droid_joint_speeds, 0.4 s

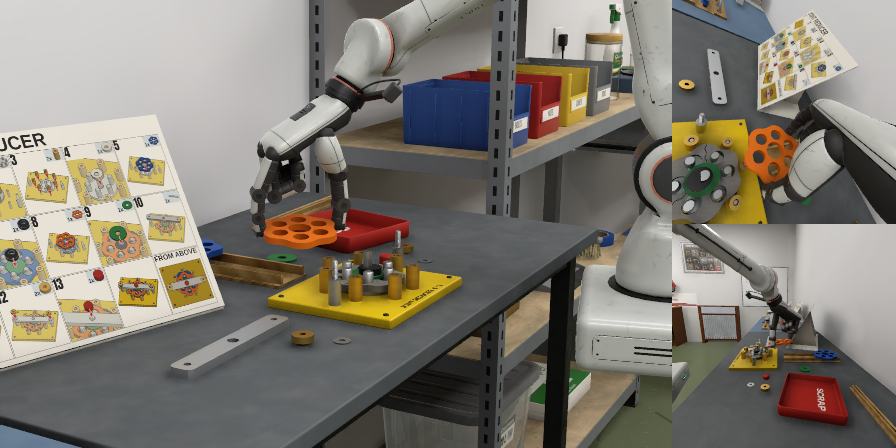R joints -1 6 115 26 36 -65, 610 94 98, -1 0 -100, 86 51 -1, 70, tips 22 4 177, 22 126 178, 9 64 89, -14 61 79, -31 60 72. Torso joints 450. Base. Camera 159 1693 501, 23 -94 -24, -97 -24 0

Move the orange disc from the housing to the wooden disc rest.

[0.16, 0.38, -0.45, 0.07, 0.61, -1.00, 0.60, 0.000, 0.000, 0.000, 0.000, 0.000, 0.000, 0.000, 0.000, 0.000, 0.000, 0.000, 0.000, 0.000, 0.000, 0.000, 0.000, 0.000, 0.000, 0.000]
